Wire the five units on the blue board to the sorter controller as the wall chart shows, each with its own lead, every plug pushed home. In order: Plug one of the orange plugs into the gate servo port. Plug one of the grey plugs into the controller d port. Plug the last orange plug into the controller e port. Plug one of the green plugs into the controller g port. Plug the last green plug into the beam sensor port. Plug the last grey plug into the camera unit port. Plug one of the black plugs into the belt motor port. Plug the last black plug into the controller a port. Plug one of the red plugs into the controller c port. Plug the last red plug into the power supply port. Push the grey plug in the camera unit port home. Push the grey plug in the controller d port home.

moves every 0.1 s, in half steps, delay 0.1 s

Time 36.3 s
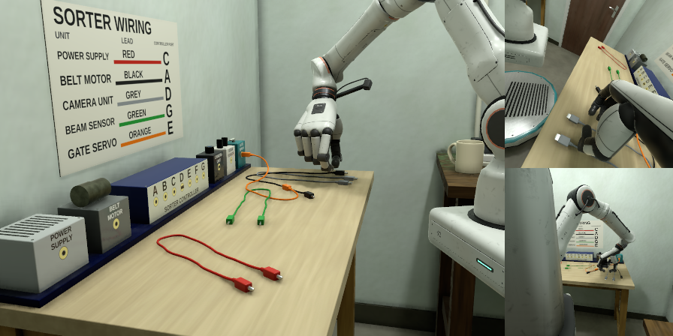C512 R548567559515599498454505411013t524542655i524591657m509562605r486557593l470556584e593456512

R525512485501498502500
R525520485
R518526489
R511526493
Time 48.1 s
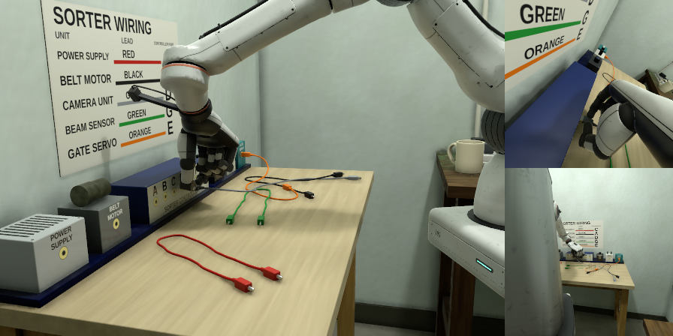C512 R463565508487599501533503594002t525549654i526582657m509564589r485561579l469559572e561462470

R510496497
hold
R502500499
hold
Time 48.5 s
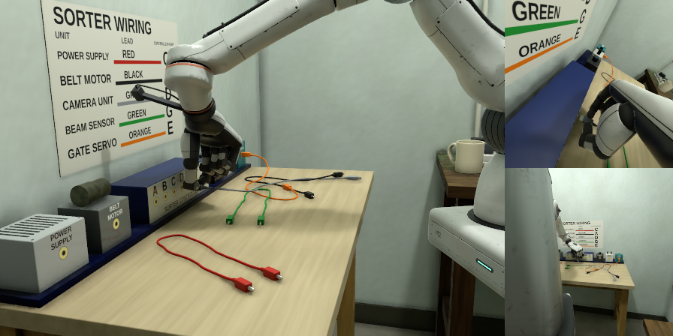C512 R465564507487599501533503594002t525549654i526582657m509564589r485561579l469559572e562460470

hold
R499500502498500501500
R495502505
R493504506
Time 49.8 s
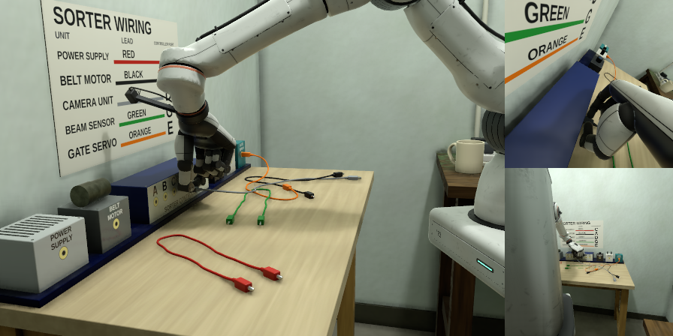C512 R461566509487599500534504594002t524549654i526582657m509564589r485561579l469559572e559463471

hold
R502496499
R508496498
R512498497
R514498496
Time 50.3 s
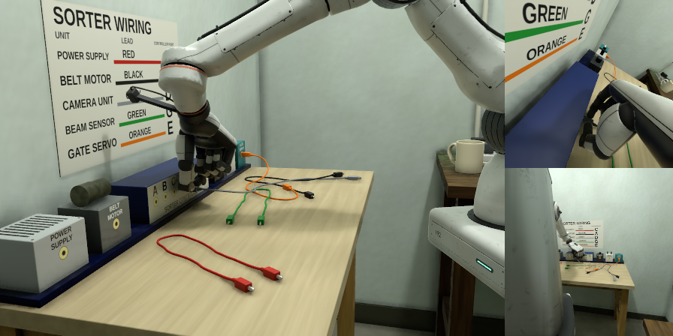C512 R462565509487599500533504594002t525549654i526582657m509564589r485561579l469559572e560462470

R515498496
R514498496
R508498498
hold
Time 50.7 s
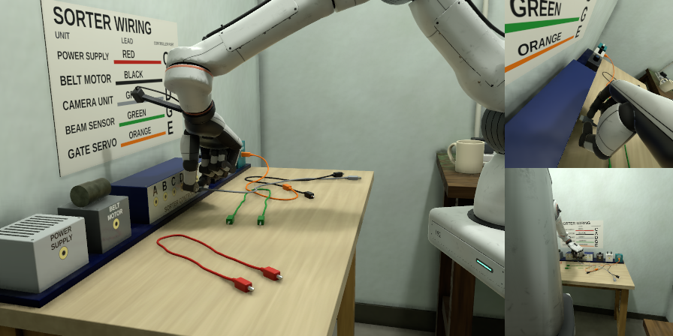C512 R464565508487599500533504594002t525549654i526582657m509564589r485561579l469559572e562461470

Rt502514495i503484491
hold
hold
R498494501500498500500
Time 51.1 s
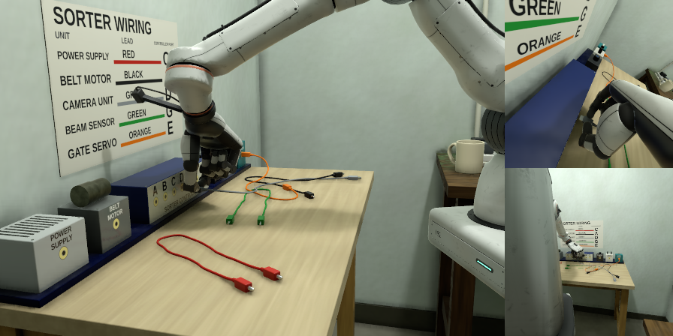C512 R465566508487599500533504594002t526550655i527581657m509564589r485561579l469559572e562461470

R494490500
R492492500
R492494502
R492496502
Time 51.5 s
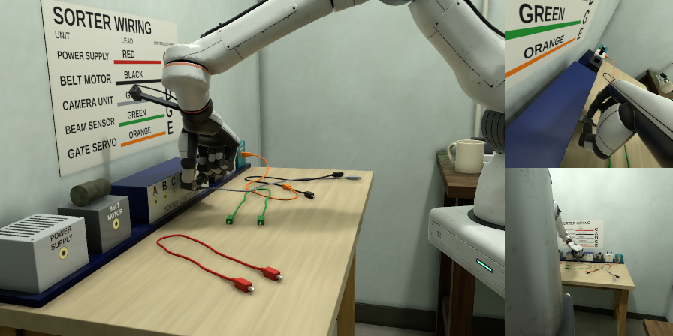C512 R463564508487599500532504594002t526550655i527581657m509564589r485561579l469559572e561461470

R492496502
R493498504501498502500
R493498504
hold
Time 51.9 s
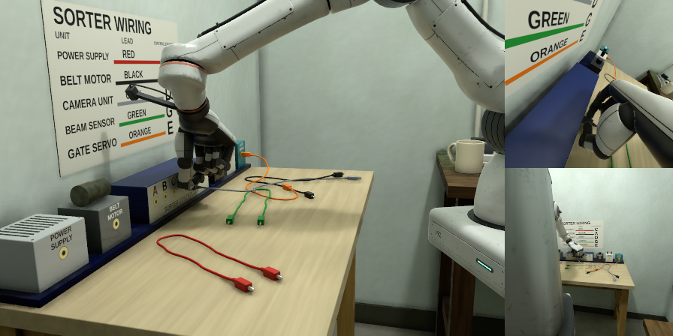C512 R461564508487599500532504595002t525549655i527581657m509564589r485561579l469559572e560462470

hold
hold
R504498499
R510498497
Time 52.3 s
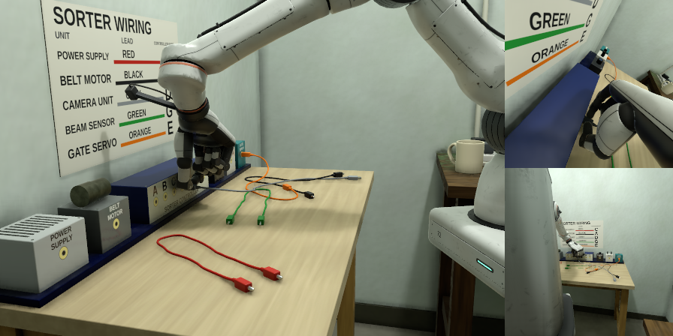C512 R461564508486599500532504595002t525549655i527581657m509564589r485561579l469559572e560462470

R514498496
R514498496
R514498496
R514498496
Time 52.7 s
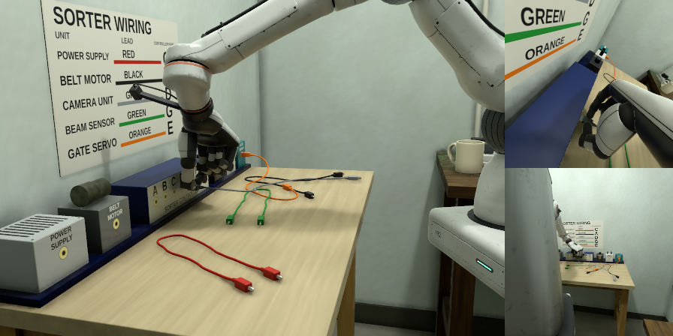C512 R463564508486599500532504595002t525549655i527581657m509564589r485561579l469559572e562461470

hold
hold
hold
R499502504498502499500
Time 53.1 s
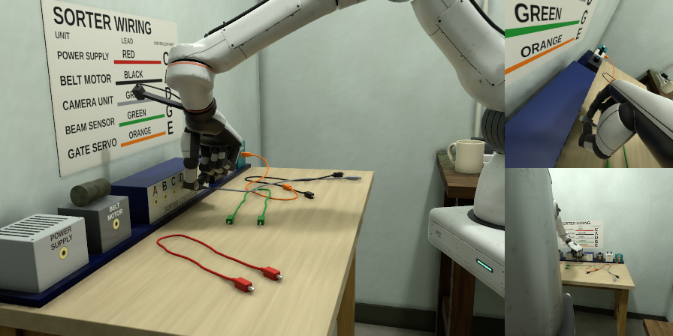C512 R464564507486599500532504595002t525549655i527581657m509564589r485561579l469559572e563460470

R496508509
R496508509496502501500
R496506507
R493500506498500501500
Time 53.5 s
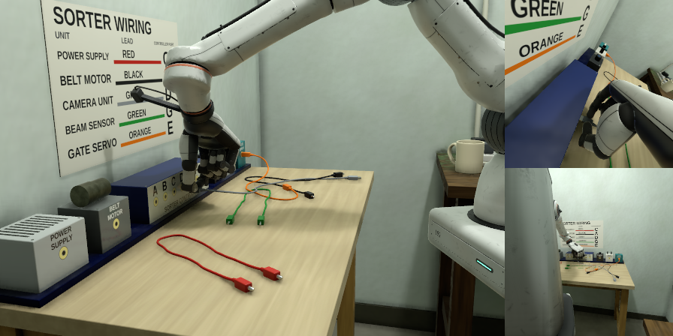C512 R463566509486599498533506594002t525549655i527581657m509564589r485561579l469559572e561461471

R490498503
R490498503
R494500502
R494498502
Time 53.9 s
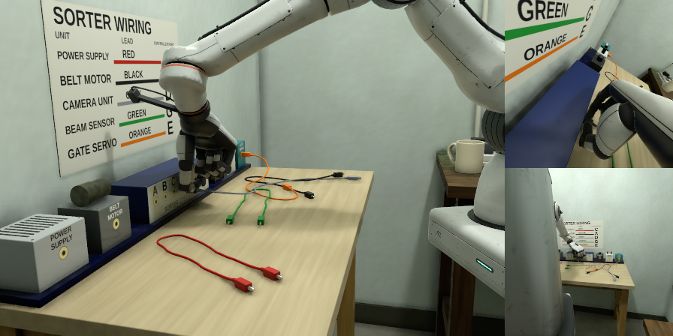C512 R462566509487599497533507594002t525549655i527581657m509564589r485561579l469559572e560463471

hold
hold
Rt504515493i502485491
R498498501
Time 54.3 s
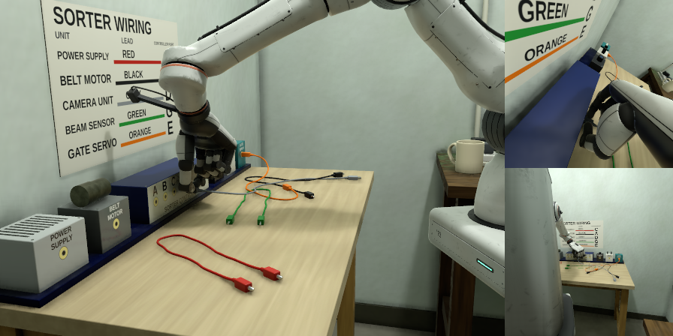C512 R461566509487599497533507594002t524549655i527581657m509564589r485561579l469559572e560463471

R502498499
R508498498
R514498496
R515498496
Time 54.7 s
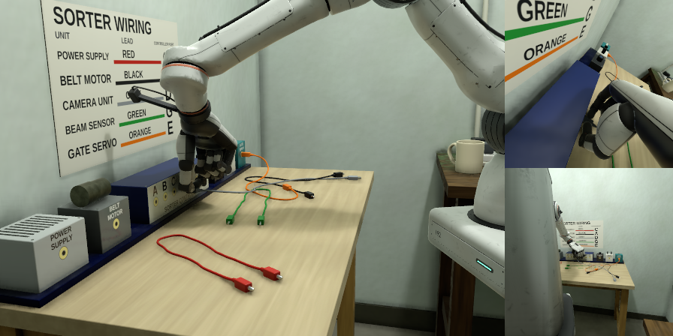C512 R462566509486599498533507594002t526549655i526581657m509564589r485561579l469559572e560462471

R515498496
R514498496
hold
hold
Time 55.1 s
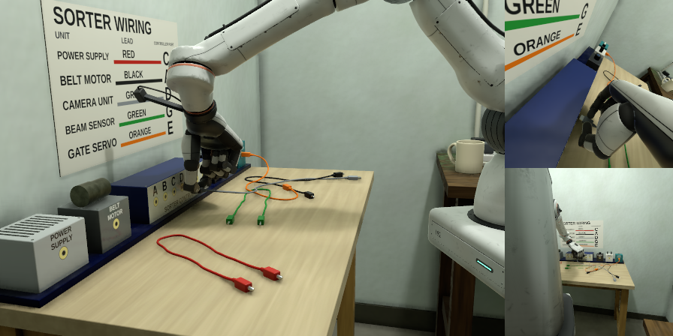C512 R465566508486599498533507594002t526549655i526581657m509564589r485561579l469559572e562460471

hold
R500494500500498500500
R498492499500494500500
R496490499500492500500
R496492499501492502500
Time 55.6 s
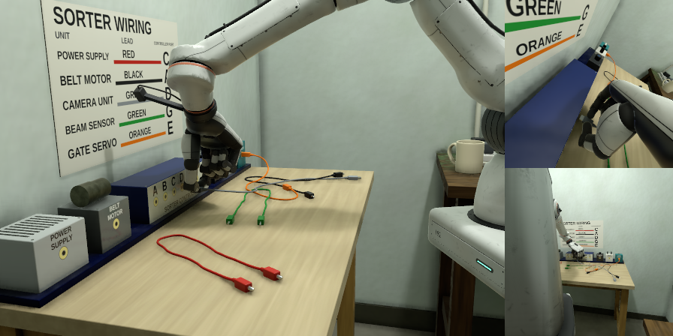C512 R464565508487599497531507595002t526549655i526581657m509564589r485561579l469559572e563460471

R496492499501492502500
R495492497501494502500
R494494500
R494496502500498500500
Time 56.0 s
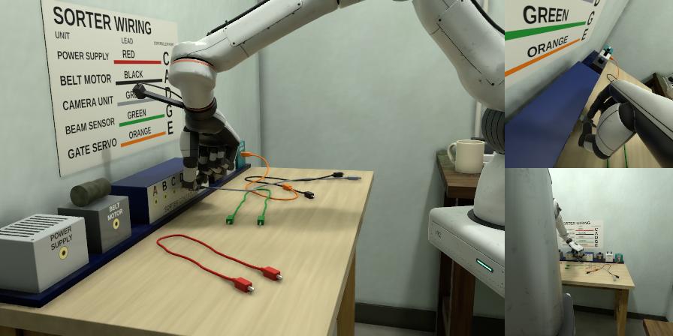C512 R463564508486599497525507597002t526549655i526581657m509564589r485561579l469559572e564459471

R495498503
R495498503
R496498501
R496498501
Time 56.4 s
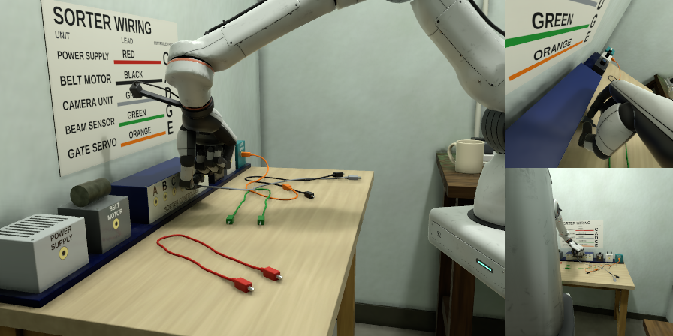C512 R461564508486599497524507597002t526549655i526581657m509564589r485561579l469559572e563460471

hold
hold
hold
R497498503t502519490i504482490
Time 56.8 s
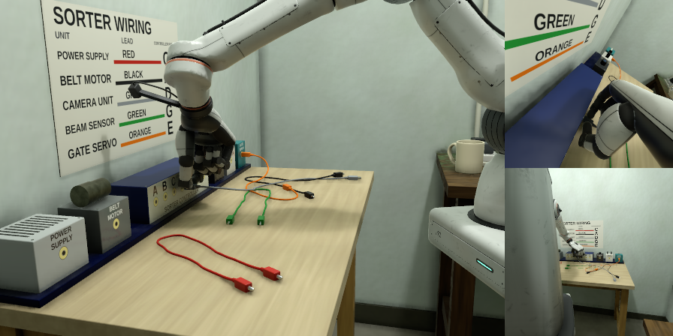C512 R461564508486599497525507597002t526549655i526581657m509564589r485561579l469559572e562460471

R495498503t502520489i504481489
R494498502t502521489i502479488
R494498500t503520490
hold
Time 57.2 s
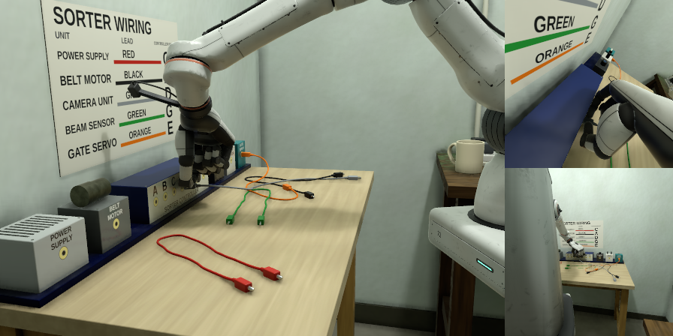C512 R460564509486599497525507597002t523550654i526582657m509564589r485561579l469559572e562461471

hold
hold
R498500499500506500500
R498500499500512500500
